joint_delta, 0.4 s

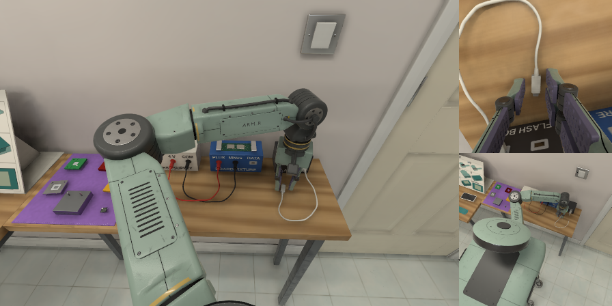R joints -36 101 84 112 -103 -91 -61, 648 -164 39, 0 0 -100, 27 96 0, 26. Torso joints 577. Base. Head 0 41. Camera 240 0 515, 75 0 -66, 0 -100 0

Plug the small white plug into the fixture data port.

R495485512511517512502499 B500500500 E500500
